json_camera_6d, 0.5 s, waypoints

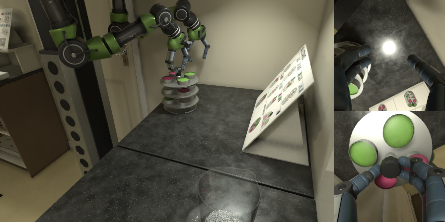R 51 -188 978, 8 87 48, -78 35 -51, 25, tips 0 -21 145, 12 22 146, -12 21 146. L 153 -272 1120, 8 88 48, 94 -22 25, 60, tips 0 39 145, 12 -38 146, -12 -38 147. Base. Camera 1353, -7 -88 -48
{"right": {"position": [0.051, -0.188, 0.978], "rotation": [0.620, 0.335, -0.710, -0.781, 0.354, -0.515], "gripper": 0.025, "thumb": [0.000, -0.021, 0.145], "index": [0.012, 0.022, 0.146], "middle": [-0.012, 0.021, 0.146]}, "left": {"position": [0.153, -0.272, 1.120], "rotation": [-0.328, -0.431, 0.841, 0.942, -0.221, 0.255], "gripper": 0.060, "thumb": [0.000, 0.039, 0.145], "index": [0.012, -0.038, 0.146], "middle": [-0.012, -0.038, 0.147]}, "base": [0.000, 0.000, 0.000]}

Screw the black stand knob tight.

{"right": {"position": [0.050, -0.188, 0.978], "rotation": [0.520, 0.376, -0.767, -0.851, 0.309, -0.425], "gripper": 0.012, "thumb": [0.000, -0.020, 0.144], "index": [0.012, 0.022, 0.146], "middle": [-0.012, 0.020, 0.145]}, "left": {"position": [0.153, -0.273, 1.120], "rotation": [-0.328, -0.431, 0.841, 0.941, -0.221, 0.254], "gripper": 0.061, "thumb": [0.000, 0.039, 0.145], "index": [0.012, -0.038, 0.146], "middle": [-0.012, -0.039, 0.147]}, "base": [0.000, 0.000, 0.000]}
